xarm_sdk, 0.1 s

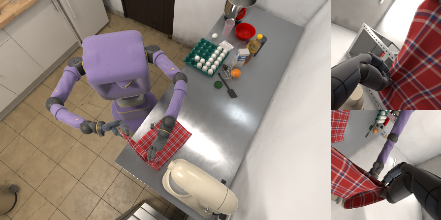R 638 18 1252, 77 64 1, -64 76 12, 0, tips 17 27 105, 26 40 107, 7 40 107. L 778 119 1217, 68 -44 -58, -47 34 -81, 0, tips 16 -31 106, 26 -45 106, 7 -45 106. Camera 917 150 2161, -37 9 -92, 21 98 1
right.set_servo_cartesian([638.1, 17.9, 1251.6, 84.7, 82.9, 124.6])
right.set_gripper_position(0)
right.move_thumb(17.4, 26.5, 105.5)
right.move_index(26.3, 40.4, 106.6)
right.move_middle(7.2, 40.4, 106.6)
left.set_servo_cartesian([777.7, 118.7, 1217.3, -125.5, 1.3, -123.8])
left.set_gripper_position(0)
left.move_thumb(16.4, -30.7, 105.6)
left.move_index(26.3, -45.0, 106.0)
left.move_middle(7.2, -45.1, 106.1)

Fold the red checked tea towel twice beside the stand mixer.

right.set_servo_cartesian([629.5, 31.7, 1233.2, 82.6, 86.3, 124.0])
right.move_thumb(21.3, 61.8, 87.5)
right.move_index(26.3, 18.2, 90.2)
right.move_middle(7.2, 27.9, 99.2)
left.set_servo_cartesian([768.0, 131.1, 1198.3, -127.3, 1.5, -125.4])
left.move_thumb(21.2, -65.1, 86.2)
left.move_index(26.3, -24.3, 91.8)
left.move_middle(7.2, -33.3, 99.8)
